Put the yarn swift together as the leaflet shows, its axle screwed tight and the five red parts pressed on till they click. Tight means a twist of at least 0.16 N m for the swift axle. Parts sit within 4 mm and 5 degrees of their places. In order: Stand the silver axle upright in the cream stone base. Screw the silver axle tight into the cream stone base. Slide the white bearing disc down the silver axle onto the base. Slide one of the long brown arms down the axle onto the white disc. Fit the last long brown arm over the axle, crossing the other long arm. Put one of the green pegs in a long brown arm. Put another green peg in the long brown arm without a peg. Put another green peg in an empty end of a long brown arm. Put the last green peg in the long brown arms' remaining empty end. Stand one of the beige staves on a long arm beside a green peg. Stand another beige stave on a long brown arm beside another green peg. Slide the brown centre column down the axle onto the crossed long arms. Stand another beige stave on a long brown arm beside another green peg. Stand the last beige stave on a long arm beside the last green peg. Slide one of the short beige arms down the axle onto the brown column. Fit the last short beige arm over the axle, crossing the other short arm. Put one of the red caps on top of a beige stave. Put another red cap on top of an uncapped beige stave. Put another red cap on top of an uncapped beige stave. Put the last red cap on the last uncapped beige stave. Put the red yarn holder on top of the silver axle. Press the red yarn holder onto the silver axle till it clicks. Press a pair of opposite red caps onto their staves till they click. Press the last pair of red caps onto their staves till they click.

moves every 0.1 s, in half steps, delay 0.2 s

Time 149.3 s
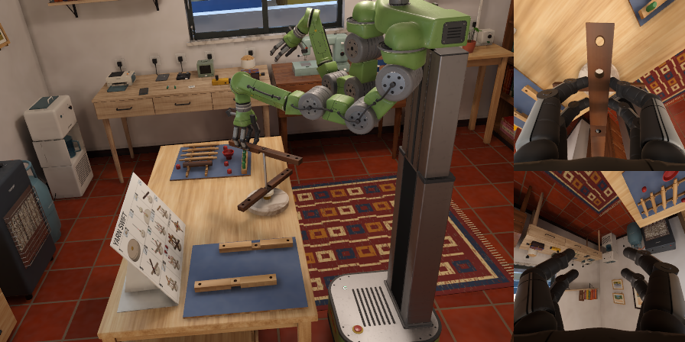C530 R519641775444569545437500422070t518457647i518543646m482543646r482457647e576658704 L478694644501600499563500578023t519519646i518479646m482480646r482519646e542639602

L501500496
L502498494
L503498492
L506498495
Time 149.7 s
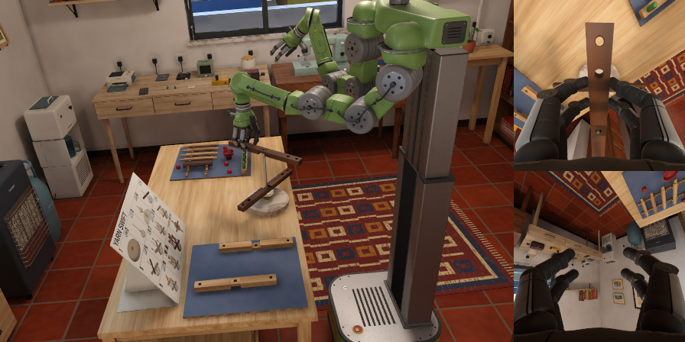C530 R519641775444569545437499422070t518457647i518543646m482543646r482457647e576658704 L478694644501600499563500578023t519519646i518479646m482480646r482519646e542639602

L507500497
L507500500
L506498502
L504498501
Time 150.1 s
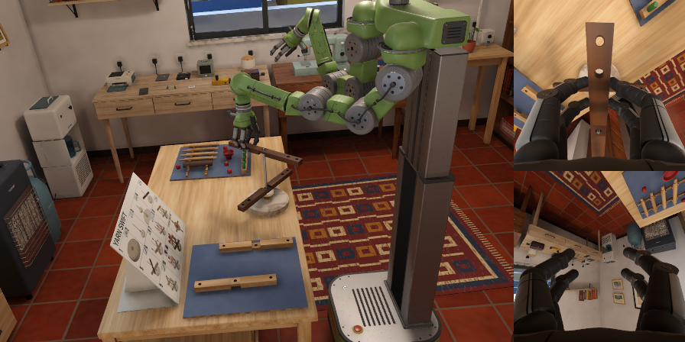C530 R519641775444569545437500422070t518457647i518543646m482543646r482457647e576658704 L478695644501600499563500578023t519519646i518479646m482480646r482519646e542639602

L501498498
hold
hold
hold
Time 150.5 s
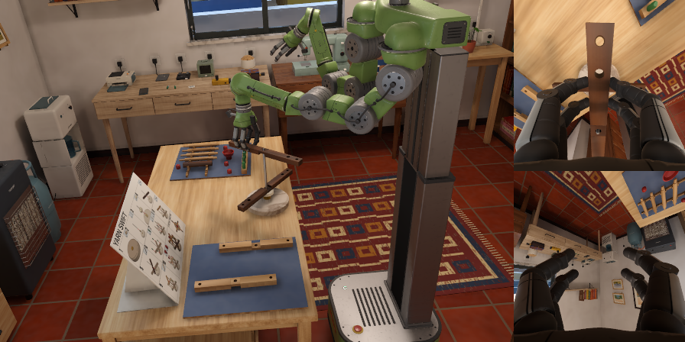C530 R519641775444569545437499422070t518457647i518543646m482543646r482457647e576658704 L478695644501600499563500578023t519519646i518479646m482480646r482519646e542639602

L502512497
L502526497
L505540496
L505544496
L504548498
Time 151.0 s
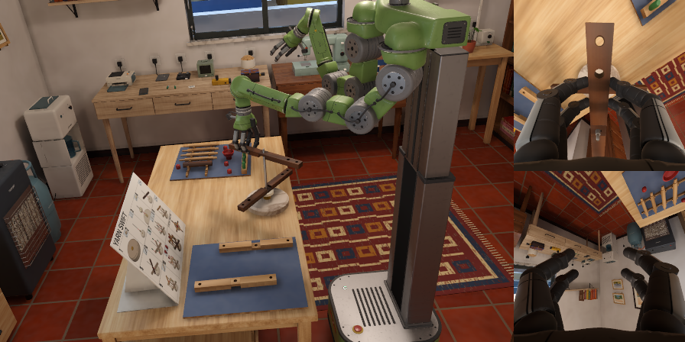C530 R519641775444569545437499422070t518457647i518543646m482543646r482457647e576658704 L478701644502600499563500578023t519519646i518479646m482480646r482519646e542642602

L502548497
L504550498
L504548498
L504548498
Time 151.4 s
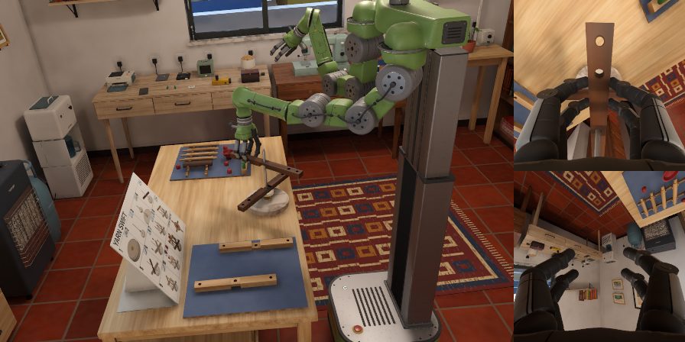C530 R519641775444569545437499422070t518457647i518543646m482543646r482457647e576658704 L478712644502600499563500578023t519519646i518479646m482480646r482519646e542646602

L502548497m500536481r500469485
L502548497
L502546497
L502546497
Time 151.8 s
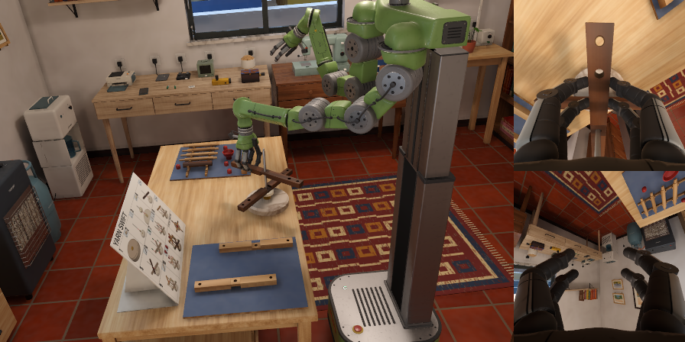C530 R519641775444569545437499422070t518457647i518543646m482543646r482457647e576658704 L478721644502600499563500578023t519519646i518479646m482480646r482519646e542650602

L504544495
L504538495
L504528495
L505514496
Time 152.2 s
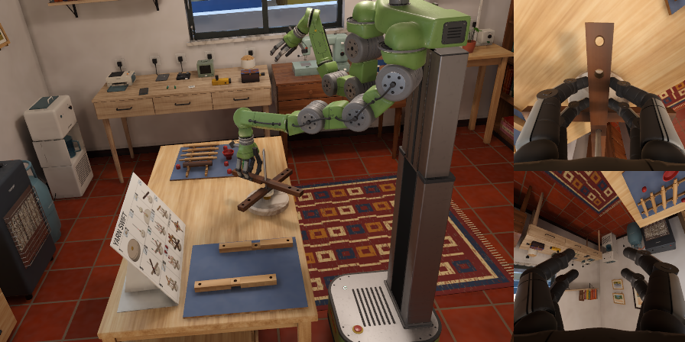C530 R519641775444569545437499422070t518457647i518543646m482543646r482457647e576658704 L478731644502600499563500578023t519519646i518479646m482480646r482519646e541652603

L504502498
hold
hold
L502500497
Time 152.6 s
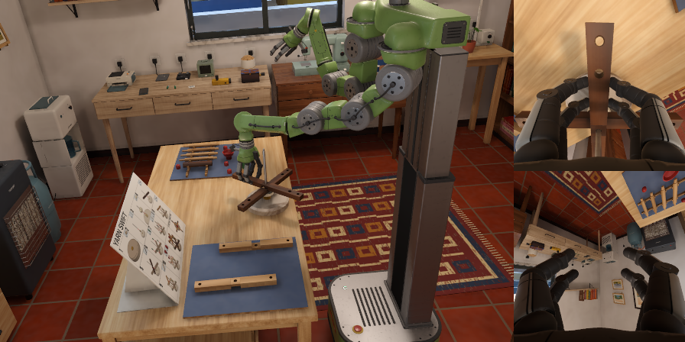C530 R519641775444569545437499422070t518457647i518543646m482543646r482457647e576658704 L478733644501600499563500578023t519519646i518479646m482480646r482519646e541653603

L502504497501500498500
L501504496501498498500
hold
L502498497500498500500
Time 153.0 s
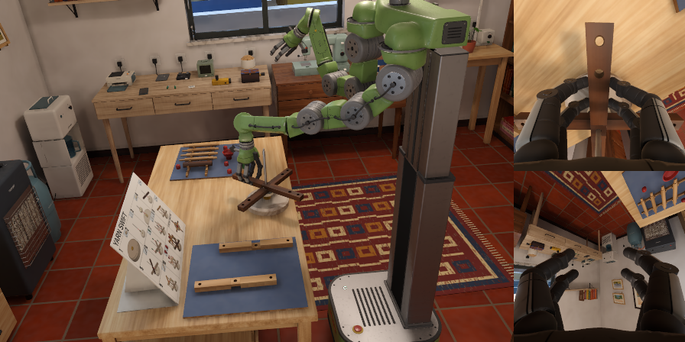C530 R519641775444569545437499422070t518457647i518543646m482543646r482457647e576658704 L478734643502600499563499578023t519519646i518479646m482480646r482519646e540652603

hold
L504498498
L503498500
L504500501500502500500
L503500500
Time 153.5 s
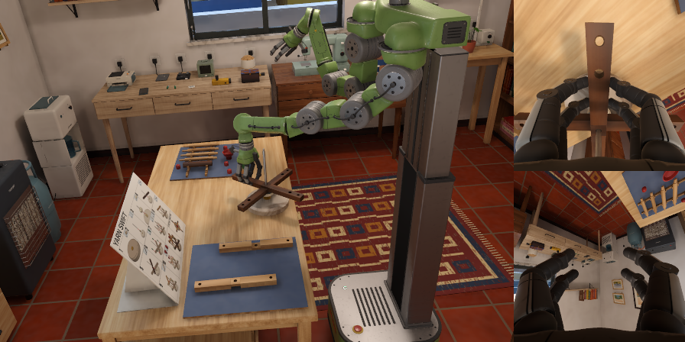C530 R519641775444569545437499422070t518457647i518543646m482543646r482457647e576658704 L478734643502600499562499579023t519519646i518479646m482480646r482519646e539652603

L503500500500504500500
hold
L504498498500502500500
L505500496500502500500
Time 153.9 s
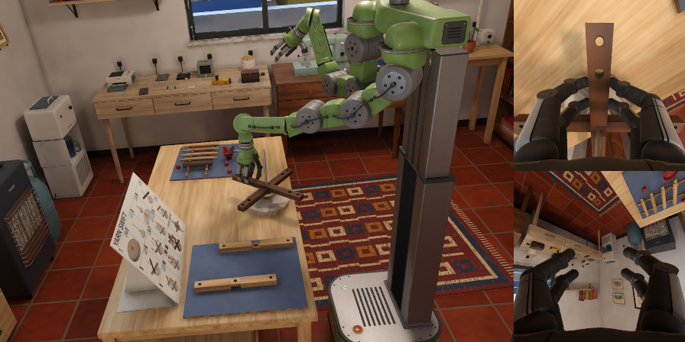C530 R519641775444569545437499422070t518457647i518543646m482543646r482457647e576658704 L478735644502600499563499577023t519519646i518479646m482480646r482520646e539651604

hold
L504502498
hold
L503500500500498500500
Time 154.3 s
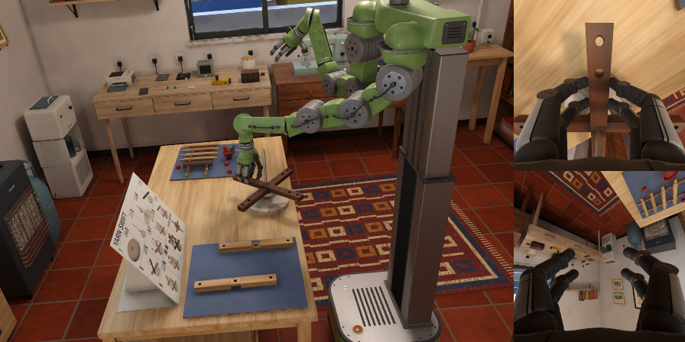C530 R519641775444569545437499422070t518457647i518543646m482543646r482457647e576658704 L478735644502600499564499577023t519519646i518479646m482480646r482520646e539652604

L501498498
L501498496502498501500
hold
hold
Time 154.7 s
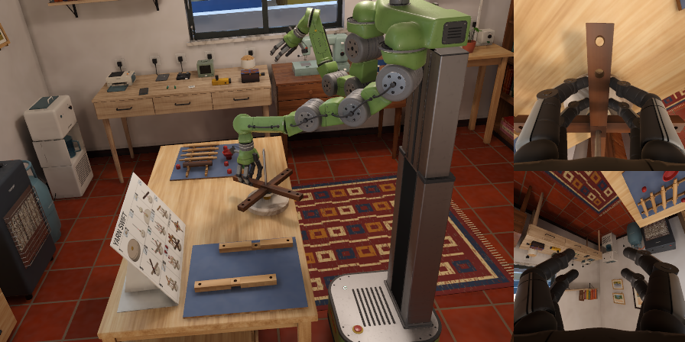C530 R519641775444569545437499422070t518457647i518543646m482543646r482457647e576658704 L478735644503600499563499577023t519519646i518479646m482480646r482519646e539651604

hold
L501492498
L501486498
L503488500
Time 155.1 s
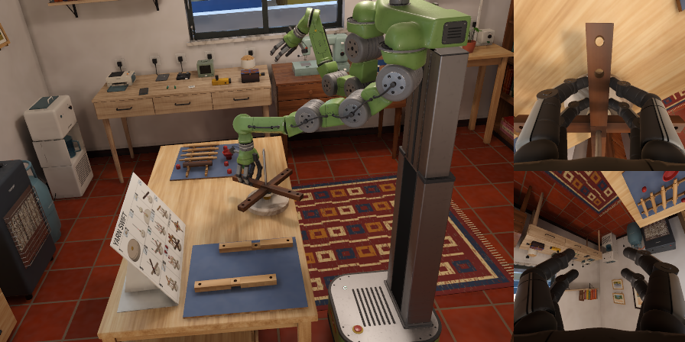C530 R519641775444569545437499422070t518457647i518543646m482543646r482457647e576658704 L478735644503600499563499578023t519519646i518479646m482480646r482520646e539651604

hold
hold
L502494497
hold
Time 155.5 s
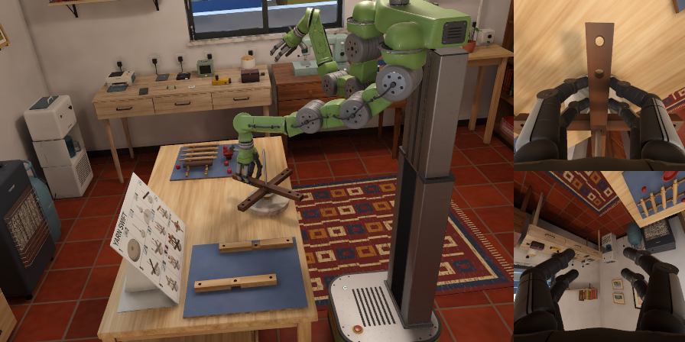C530 R519641775444569545437500422070t518457647i518543646m482543646r482457647e576658704 L478734644502600499563499578023t519519646i518479646m482480646r482520646e539652603

hold
L502498497498500499500
hold
L502498494498498499500
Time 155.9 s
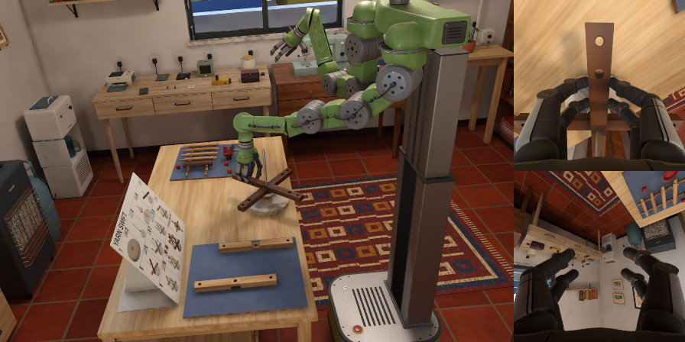C530 R519641775444569545437499422070t518457647i518543646m482543646r482457647e576658704 L478734644502600499563499578023t519519646i518479646m482480646r482520646e539652603

hold
L505498494500498500500
L505498496500498500500
hold
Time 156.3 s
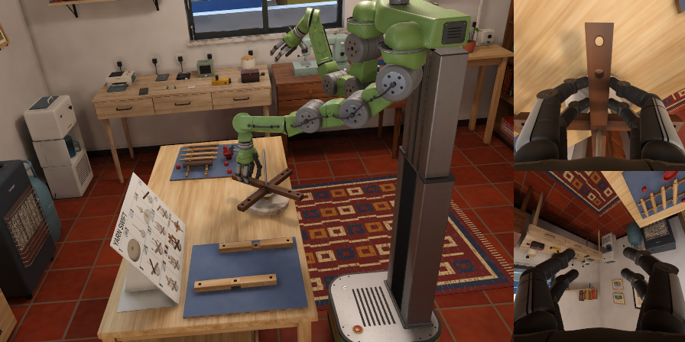C530 R519641775444569545437499422070t518457647i518543646m482543646r482457647e576658704 L477734643502600499562499578023t519519646i518479646m482480646r482520646e539652603

L504498501
L503498502498502499500
L502498501
L501498498500504500500
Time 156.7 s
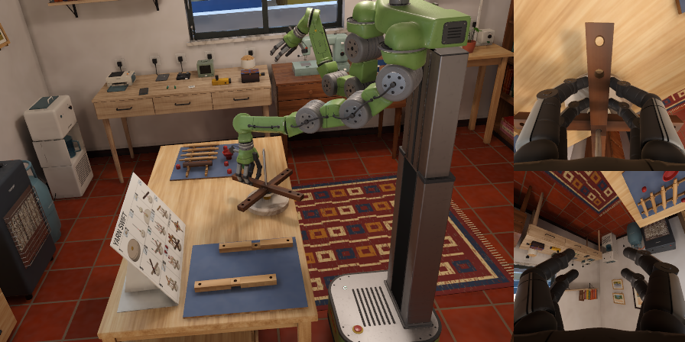C530 R519641775444569545437500422070t518457647i518543646m482543646r482457647e576658704 L477734644503600498562500578023t519519646i518479646m482480646r482520646e539651604

hold
L502498497500504500500
L505498496
L508498496
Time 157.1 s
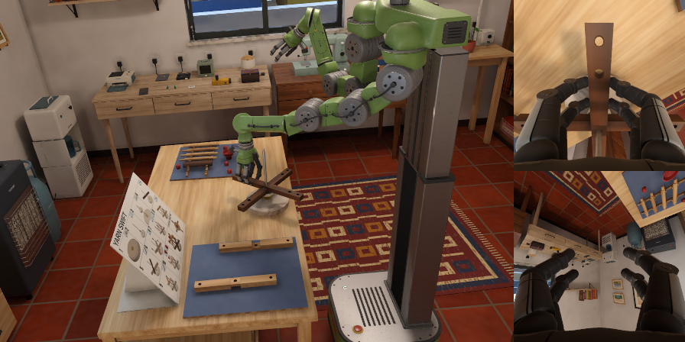C530 R519641775444569545437499422070t518457647i518543646m482543646r482457647e576658704 L477735644503600498564500577023t519519646i518479646m482480646r482520646e538650604

L510500497
L506498499500498500500
L504498501
L500498500500498500500e492482504
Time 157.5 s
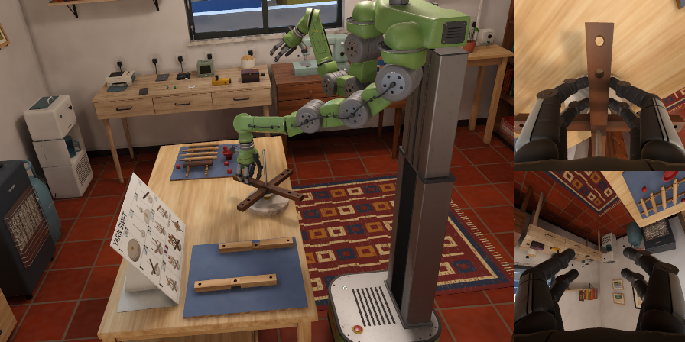C530 R519641775444569545437500422070t518457647i518543646m482543646r482457647e576658704 L478735644503600498563500577023t519519646i518479646m482480646r482520646e539651604

L500498497501496498500e490480503
L496498495
L497498493500498500500
L501496496
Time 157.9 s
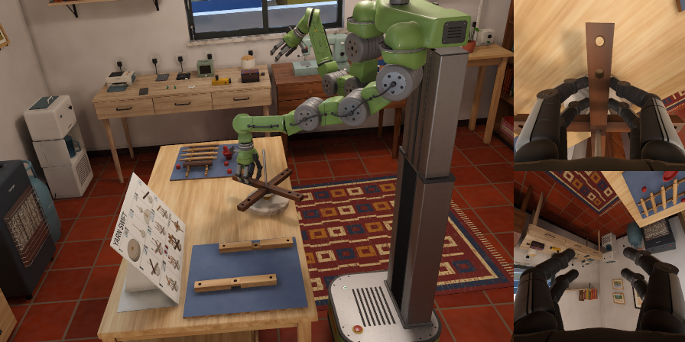C530 R519641775444569545437499422070t518457647i518543646m482543646r482457647e576658704 L477735644503600499562499578023t519519646i518479646m482480646r482520646e537649604

L505498496499502502500
L506498499
L504498498500502500500
hold
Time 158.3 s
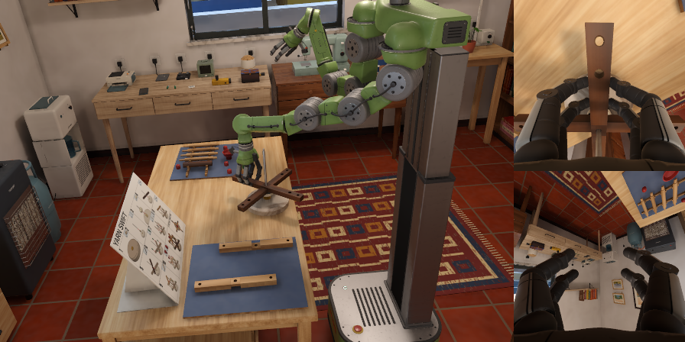C530 R519641775444569545437499422070t518457647i518543646m482543646r482457647e576658704 L477735644503600498563500578023t519519646i518479646m482480646r482520646e538649604

hold
L504504498
L504510498
hold
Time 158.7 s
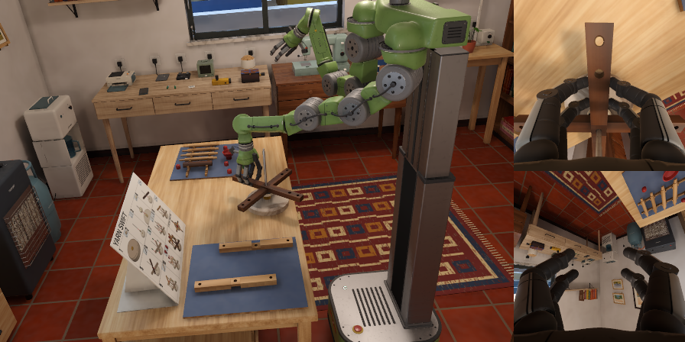C530 R519641775444569545437499422070t518457647i518543646m482543646r482457647e576658704 L478736644503600498563499578023t519519646i518479646m482480646r482520646e538649604

hold
hold
L505498496t500481492i501526488m501528487r501476490
Lt500493498i500510497m500510497r500491498
Lt500501500i500499500m500499500r500501500
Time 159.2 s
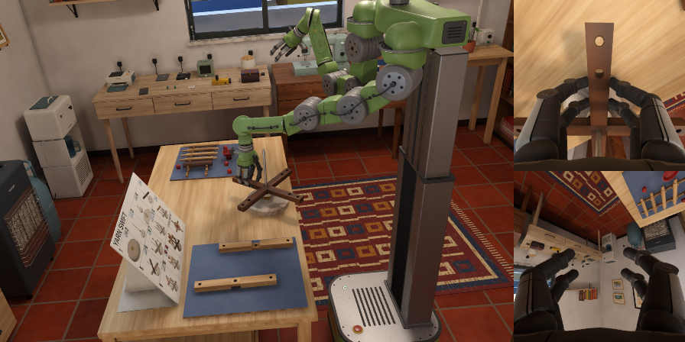C530 R519641775444569545437499422070t518457647i518543646m482543646r482457647e576658704 L477737644503600498563499578024t519519646i518479646m482480646r482520646e538649604

Lt500501500m500499500r500501500
Lt500501500i500499500m500499500r500501500
Lt500502500i500498500m500499500r500502500
Lt500503500i500497500m500497500r500503500
hold
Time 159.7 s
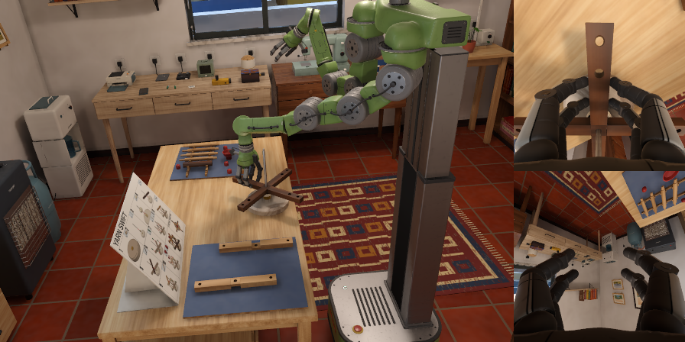C530 R519641775444569545437499422070t518457647i518543646m482543646r482457647e576658704 L478737644503600498563499578029t519522646i518477646m482477646r482522647e538649604

Lt500502500i500499500r500503500
Lt500502500i500499500
L502494497m500499500
L502476497m500499500
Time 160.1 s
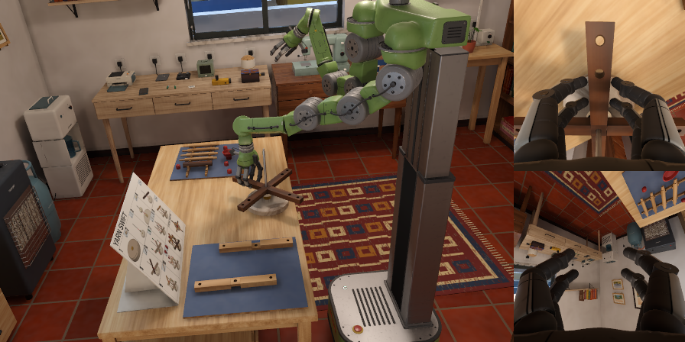C530 R519641775444569545437499422070t518457647i518543646m482543646r482457647e576658704 L478737644503600498563499578035t519525646i518474646m482475646r482526647e538649604

L504456498502498501500t500501500
L504446498500494503500
L498446499499484502500
L483442500495466506500
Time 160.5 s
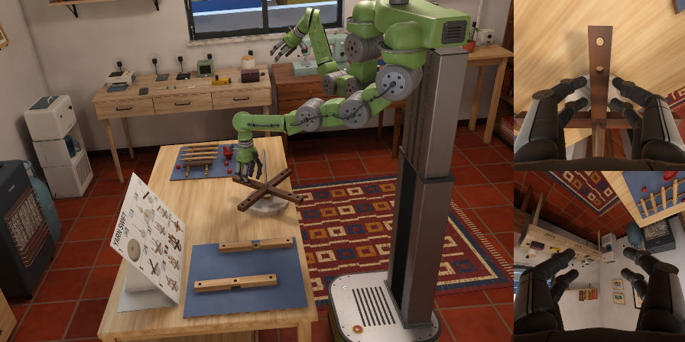C530 R519641775444569545437499422070t518457647i518543646m482543646r482457647e576658704 L477730644502600499561500579036t519526646i518474646m482474646r482526647e540650603

L468440499493446513500
L462450498494434515500
L460462491496428516500
L463472486499426519500
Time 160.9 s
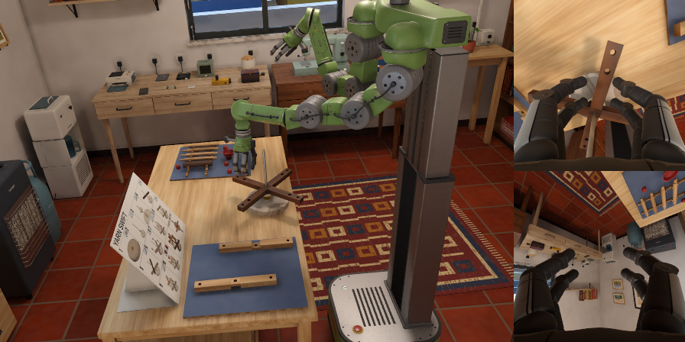C530 R519641775444569545437499422070t518457647i518543646m482543646r482457647e576658704 L471719644496600495531506595037t519527646i518474646m482474646r482526647e539646604

L468478482500426520500
L475484477502426521500
L479486475505426521500
L488490469507426517500
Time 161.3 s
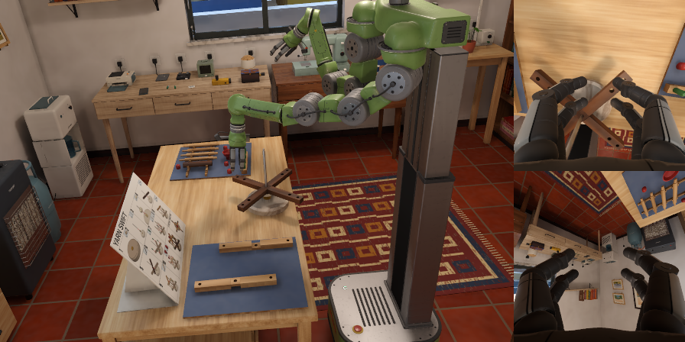C530 R519641775444569545437499422070t518457647i518543646m482543646r482457647e576658704 L462714640485598490470506595037t519527646i518474646m482474646r482526647e537646605

L494490464508426516500
L503490458507426515500
L510490455507426515500
L517490453508424513500
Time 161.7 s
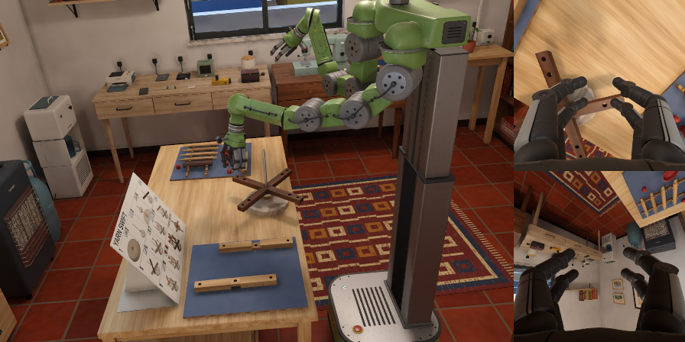C530 R519641775444569545437499422070t518457647i518543646m482543646r482457647e576658704 L460713633481597486430496572037t519527646i518474646m482474646r482526647e539651601

L522492449509424511500
L527490445509426511500
L531490443506426512500
L532490445506424512500
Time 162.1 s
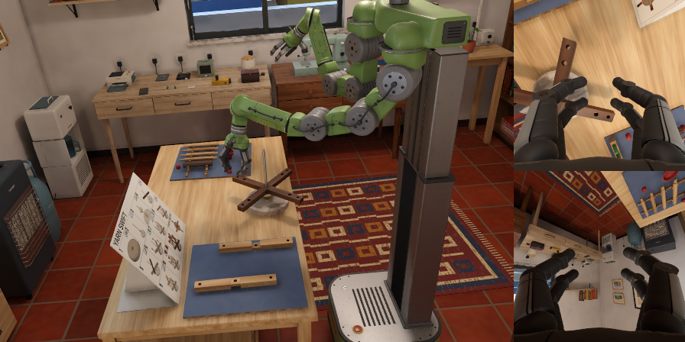C530 R519641775444569545437499422070t518457647i518543646m482543646r482457647e576658704 L464710621480596482403484518037t519527646i518474646m482474646r482526647e544659596

L532492445506424512500
L535492444506424512500
L537490445506426512500
L537490445506426512500
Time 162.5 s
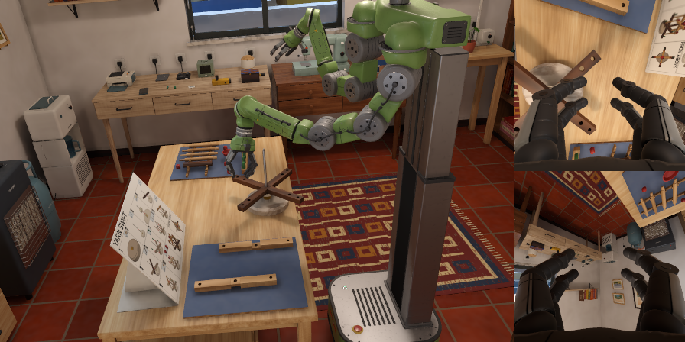C530 R519641775444569545437499422070t518457647i518543646m482543646r482457647e576658704 L470709611482596477407476471037t519527646i518474646m482474646r482526647e549665591

L537490445505424514500
L537492448504424515500
L536492450504426515500
L534492453504426515500
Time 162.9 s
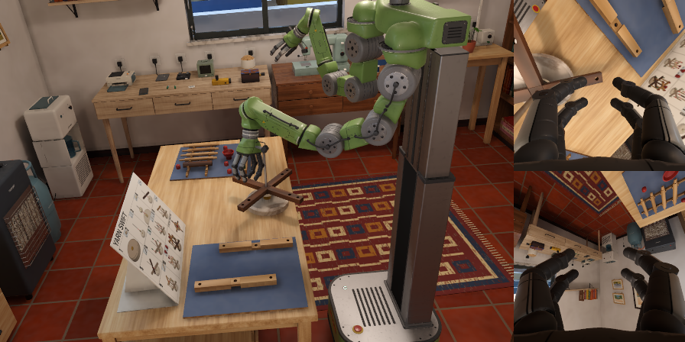C530 R519641775444569545437499422070t518457647i518543646m482543646r482457647e576658704 L478707600485595473439470427037t519527646i518474646m482474646r482526647e555669586

L530492455506426516500
L529492459504426518500
Re498500503 L530492462503426520500e521496485
L527494465503426520500
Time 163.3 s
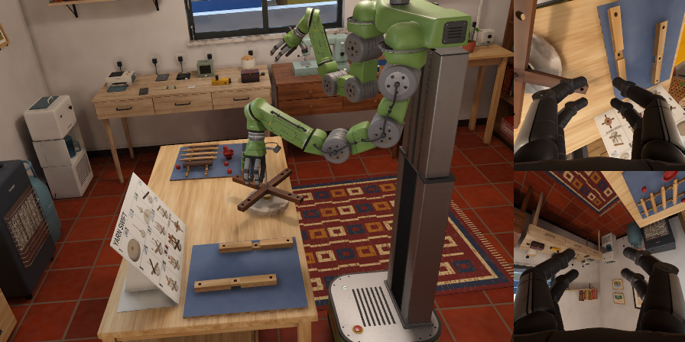C530 R519641775444569545437499422070t518457647i518543646m482543646r482457647e576658704 L485705590488595470489469406037t519527646i518474646m482474646r482526647e559672582

L527494465505428521500
L527496465504428522500
L526492464505428523500
L523492465505428523500
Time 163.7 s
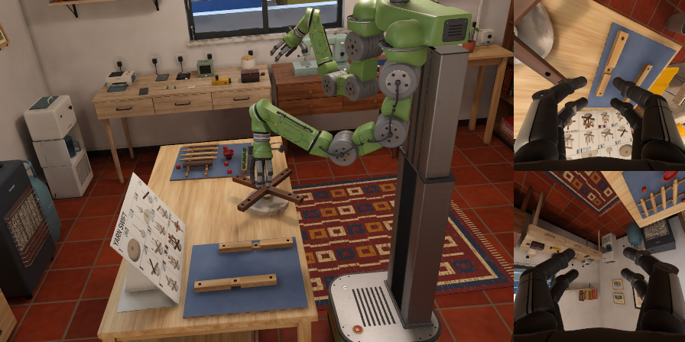C530 R519641775444569545437499422070t518457647i518543646m482543646r482457647e576658704 L491704583490594467549476416037t519527646i518474646m482474646r482526647e564673579

L522492466505428523500
L522494466505426523500
L522494466505426523500
L522492466504428525500
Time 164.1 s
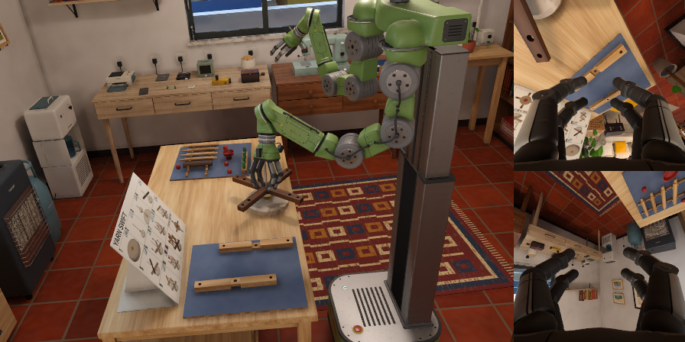C530 R519641775444569545437499422070t518457647i518543646m482543646r482457647e576658704 L495703577491594467584489447037t519527646i518474646m482474646r482526647e568673576

L522490466504430525500
L521488464505432523500
L521488461505438521500
L517488463503452517500
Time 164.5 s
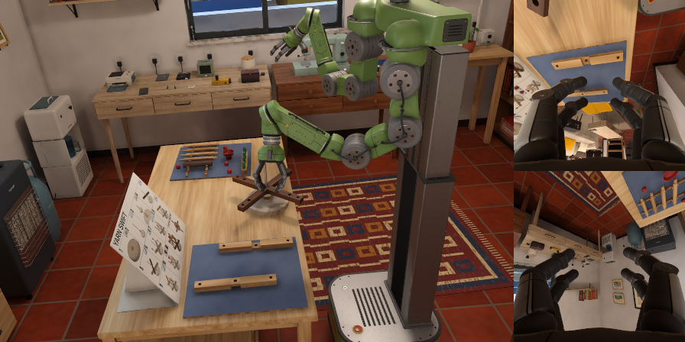C530 R519641775444569545437499422070t518457647i518543646m482543646r482457647e576658704 L499701571492594466600507495037t519527646i518474646m482474646r482526647e573672573

L512488469501468513500
L508492481500484507500
L505496494500494503500
hold
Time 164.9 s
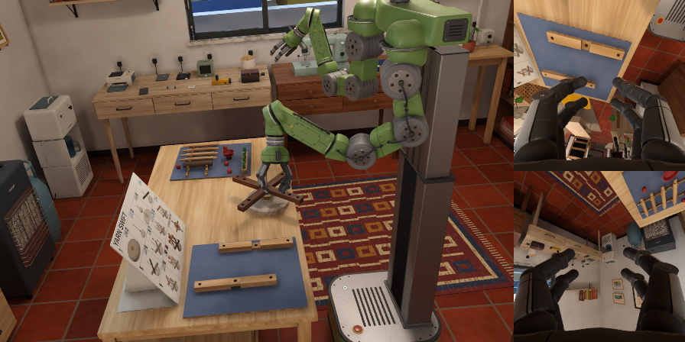C530 R519641775444569545437499422070t518457647i518543646m482543646r482457647e575658704 L502699565491593465596516521037t519527646i518474646m482474646r482526647e575672571

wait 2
L502500497
B500498501
B500492505
B500483511
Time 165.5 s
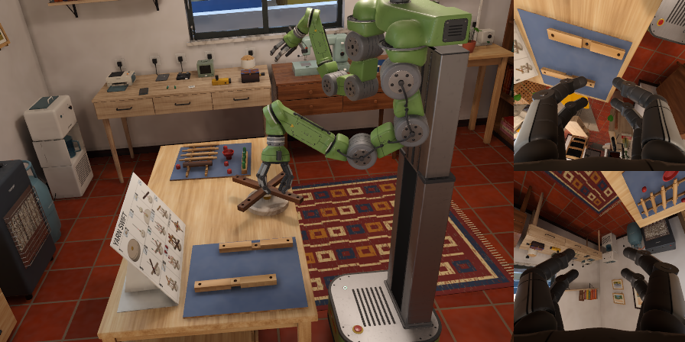C530 R519641775444569545437499422070t518457647i518543646m482543646r482457647e575658705 L502699565492593465596516521037t519527646i518474646m482474646r482526647e575672571

B501474518
B501466524
B502458529
B502452532
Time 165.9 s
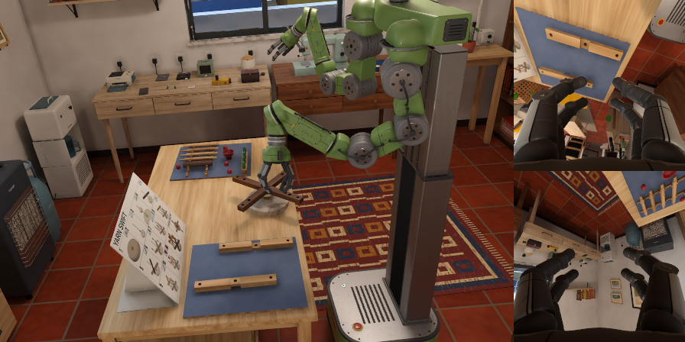C530 R513640777442569543440500420070t518457647i518543646m482543646r482457647e570658712 L504699567493594465595516525037t519527646i518474646m482474646r482526647e577672579

B502447536
B502442540
B502440540
B503440540
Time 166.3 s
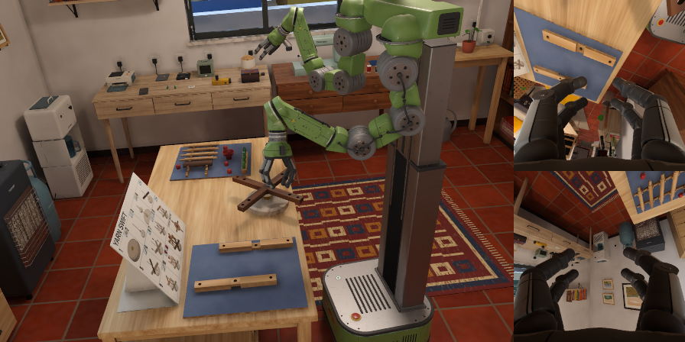C530 R495638783438569538448501414070t518457647i518543646m482543646r482457647e559658729 L507700574497594466593516534037t519527646i518474646m482474646r482526647e579671596

B503441539
B503444538
B503449537
B503454534
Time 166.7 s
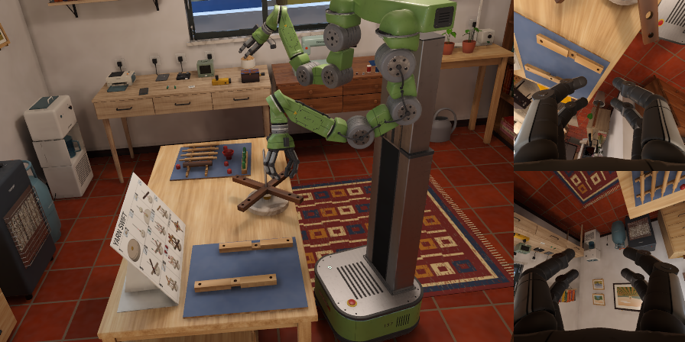C530 R474641800434569529458499409070t518457647i518543646m482543646r482457647e543658747 L509698592500593464588517544037t519527646i518474646m482474646r482526647e577671617

B502460529
R506500502 B501467524
B500474518
B500483511
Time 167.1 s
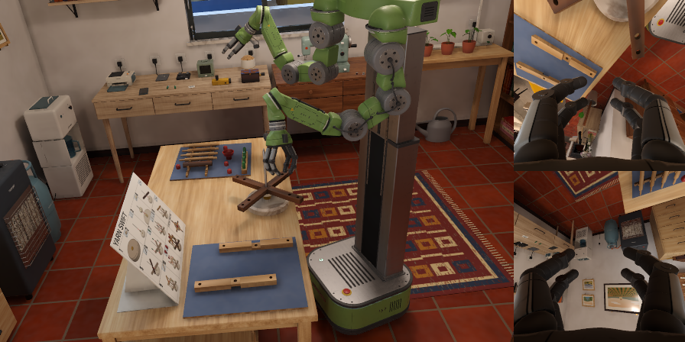C530 R455639800432569524467500406070t518457647i518543646m482543646r482457647e530658757 L510699597504594465584516552037t519527646i518474646m482474646r482526647e576671631

B500491505
hold
hold
hold
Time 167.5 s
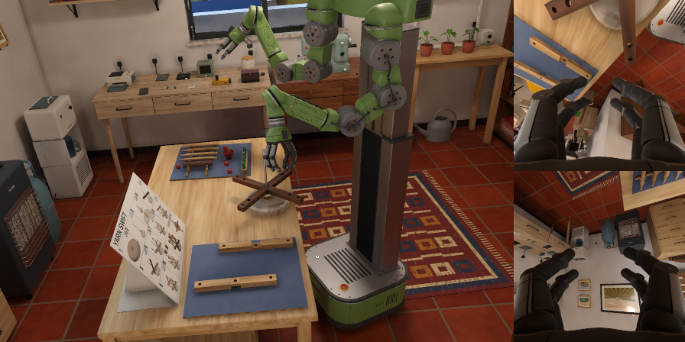C530 R449641804431569521469499405070t518457647i518543646m482543646r482457647e527658760 L509699602505593464582517554037t519527646i518474646m482474646r482526647e576671634

hold
hold
hold
hold
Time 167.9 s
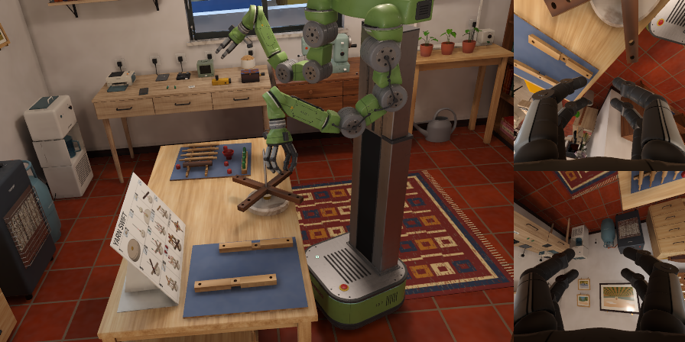C530 R450639802431569522470500405070t518457647i518543646m482543646r482457647e528659760 L510699600505594465582516555037t519527646i518474646m482474646r482526647e576671634

hold
hold
hold
R505518494500502500500t500504500i500495500m500495500r500505500 L513490489500502500500
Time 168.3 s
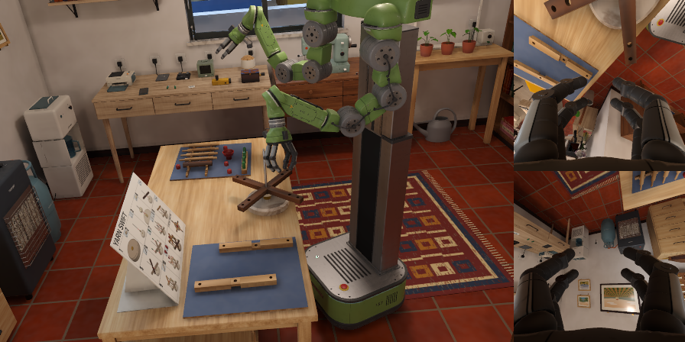C530 R450640803431569522470500405070t518457647i518543646m482543646r482457647e528659760 L510699601505593465582516555037t519527646i518474646m482474646r482526647e576671634

R508538481504504498500t500510500i500490500m500490500r500510500 L525478471498504499500
R518560464511510495500t500512500i500488500m500488500r500512500e510520465 L536466447497508500500e524482483
R527572445520518492500t500512500i500488500m500488500r500512500e543560406 L544458426496510499500e528472481
R528584424527530490500t500512500i500488500m500488500r500512500e535540427 L545452407496514499500e522472476
